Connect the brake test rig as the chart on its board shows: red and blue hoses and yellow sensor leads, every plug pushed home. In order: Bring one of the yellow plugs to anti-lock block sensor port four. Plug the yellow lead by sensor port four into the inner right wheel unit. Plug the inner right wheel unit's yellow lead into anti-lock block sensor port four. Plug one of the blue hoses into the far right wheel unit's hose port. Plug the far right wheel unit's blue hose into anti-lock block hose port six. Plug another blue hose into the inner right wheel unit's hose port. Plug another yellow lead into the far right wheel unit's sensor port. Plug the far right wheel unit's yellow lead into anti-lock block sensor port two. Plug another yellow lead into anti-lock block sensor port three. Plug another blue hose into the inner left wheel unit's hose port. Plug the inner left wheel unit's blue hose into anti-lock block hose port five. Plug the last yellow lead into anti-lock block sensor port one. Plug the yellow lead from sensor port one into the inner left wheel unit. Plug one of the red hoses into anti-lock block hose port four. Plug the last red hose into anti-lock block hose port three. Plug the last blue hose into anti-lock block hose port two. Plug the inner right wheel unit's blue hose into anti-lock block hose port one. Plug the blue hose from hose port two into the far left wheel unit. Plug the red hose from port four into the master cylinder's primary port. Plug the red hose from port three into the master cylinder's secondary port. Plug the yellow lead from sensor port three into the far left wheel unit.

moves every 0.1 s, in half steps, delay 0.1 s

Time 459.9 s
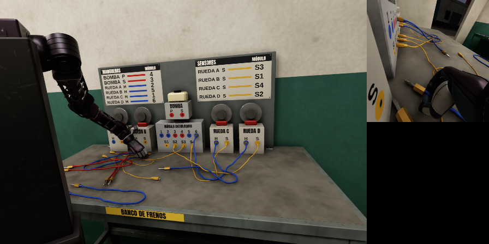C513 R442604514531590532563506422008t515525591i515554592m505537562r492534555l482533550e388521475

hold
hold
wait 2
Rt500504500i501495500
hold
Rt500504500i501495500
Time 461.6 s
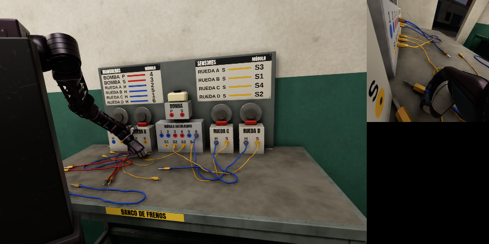C513 R442605514531589532563505423000t515529590i516547591m505537557r492534551l483533547e388521474

Rr500500498l500500498
hold
Rm500501498r500501498l500501499
hold
hold
hold
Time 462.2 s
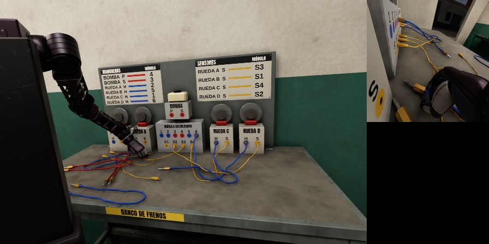C513 R442605514531589532563505423001t515529590i516547591m505538553r492534548l482534544e388521474

Rt501506497i501494497r499501499l500501499
hold
hold
Rr500501499l500501499
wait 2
R498494496
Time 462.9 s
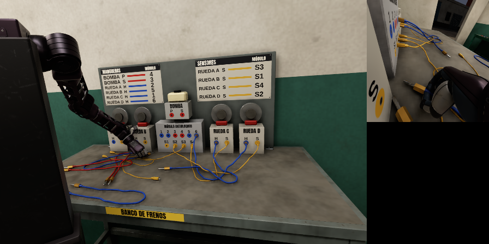C513 R442605514531589532563505423001t515529590i516547591m505538553r492536547l482535542e388521474

R500488494
R499480492
R499478492503498501500e478474509
R497478493504492505500e473464513
R496482491507486506500e474458515
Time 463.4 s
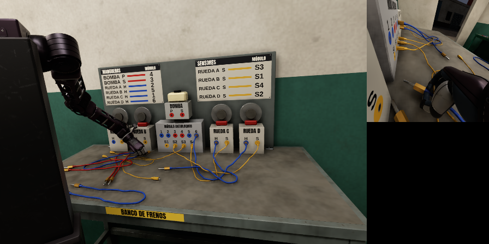C513 R442601513530589533564507424000t515529590i516547591m505538553r492536547l482535542e385518475

R494484490509482507500e476456514
R491484489509482507500e481454516
R487486490507482508500e488456518
R484488492507482508500e494456517
R482490492509482507500t500506498e500460517
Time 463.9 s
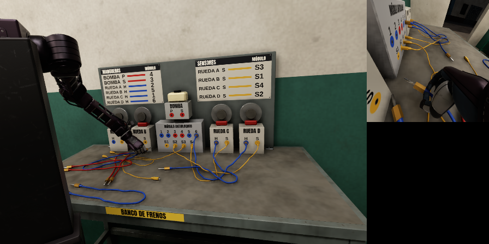C513 R439598511518588543574516435000t515529590i516547591m505538553r492536547l482535542e379507479

R482492492509482507500e502464514
R483496494507486508500e505476511
R488496496505490507500e503484507
R492498497e503492503
R497498497
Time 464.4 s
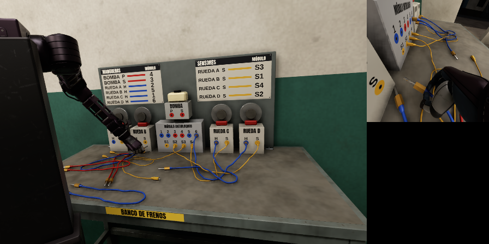C513 R436597511507586550580524446000t515529590i516547591m505538553r492536547l482535542e379500482

hold
hold
hold
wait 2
Re491508493
hold
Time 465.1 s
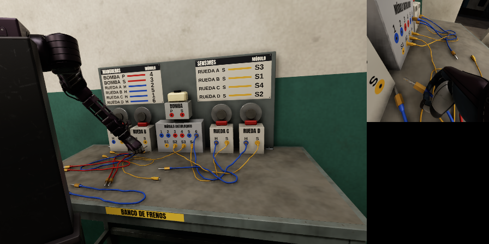C513 R435596511507586550580525446000t515529590i516547591m505538553r492536547l482535542e379499482

R499498498502498499500e485514489
Re483518485
R499498498501498502500
R496496500502496506500
R491496499502494510500e528468526
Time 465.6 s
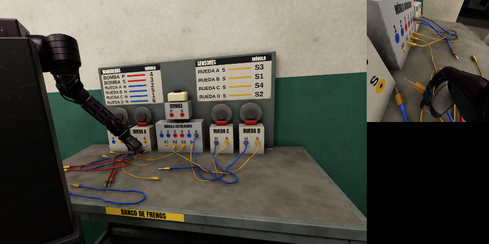C513 R435596511506586551581526447000t515529590i516547591m505538553r492536547l482535542e376502480

R489494500502494510500i501494497e523472519
R490494497502494510500e513480512
R490494497502494510500e507488508
R491494499503490512500e493500499
R490490502504488516500e485508491
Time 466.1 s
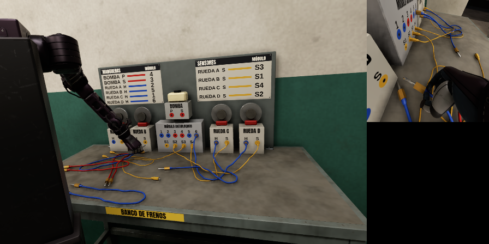C513 R433596511496585552581534452000t515529590i516546591m505538553r492536547l482535542e381496484

R486492503505486517500e488508492
R484492504506486519500e497502499
R486492503506488519500e506496504
R488492503504488520500e510496504
R486494502503486518500e510500503
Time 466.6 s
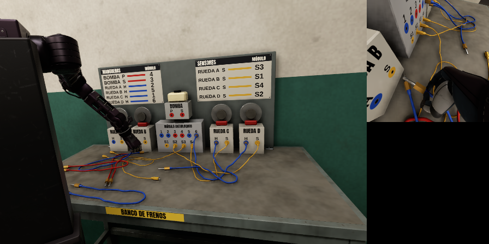C513 R429594513477581554579548462000t514529590i516546591m505538553r492536547l482535542e379497483

R486496502502486516500
R482496503504484516500
R481496506502482514500
R481494508501480513500e502508499
R482494509501480513500
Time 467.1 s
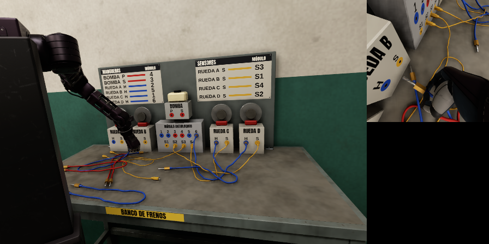C513 R425593514458575551576560474000t514529590i516546591m505538553r492536547l482535542e381497484

R484496509503480514500
R490496508503482514500
R497498510502486510500
R500498511
R501498508
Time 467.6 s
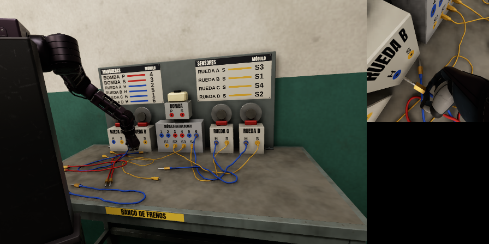C513 R422592516445570545573567486000t514529590i516546591m505538553r492536547l482535542e383499484

hold
hold
hold
R497500499498500501500
R498500501496500500500
R499500503494502500500
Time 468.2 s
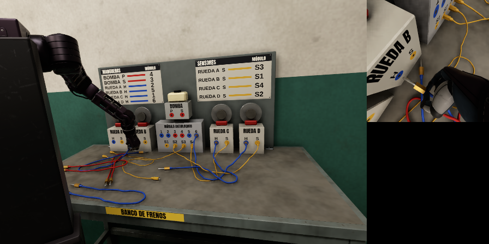C513 R422592518444570544573567486000t514529590i516546591m505538553r492536547l482535542e384499485

R499498503492502501500
R497500503492502501500
R497500503492502501500
R497498503494502500500
R499498503496502502500
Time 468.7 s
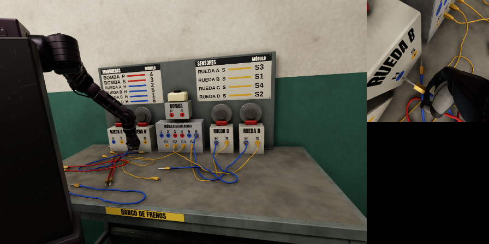C513 R422592519444572541572567480000t514529590i516546591m505538553r492536547l482535542e386497486

R498498501498500501500
hold
hold
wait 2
R499500498
hold
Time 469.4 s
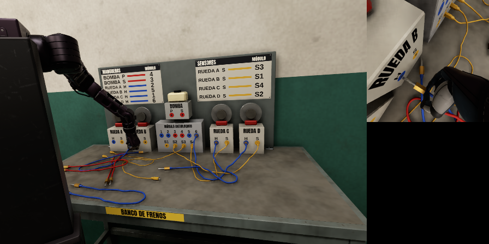C513 R422592519444573539571567479000t514529590i516546591m505538553r492536547l482535542e387497486

R499500498
R500500500
R500500500
R500500500
R498498501
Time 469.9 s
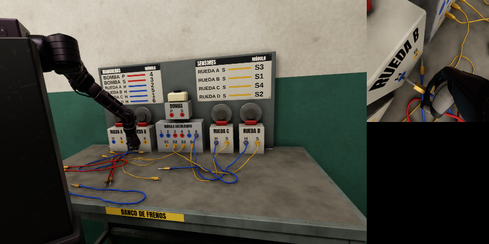C513 R422593520444573539571567479000t514529590i516546591m505538553r492536547l482535542e387497486

R499498503
hold
R500498500
R500498500t502507497
R501500502t503508496i502492496
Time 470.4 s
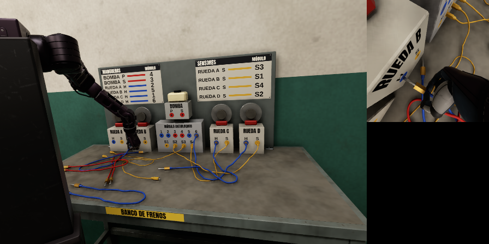C513 R422593521444573539571567479000t514529590i516546591m505538553r492536547l482535542e388497486

Rt503510495i502491495
R500498500i502490494
Rt501512494i500488493
Rt501513493i500487492
Rt503513493
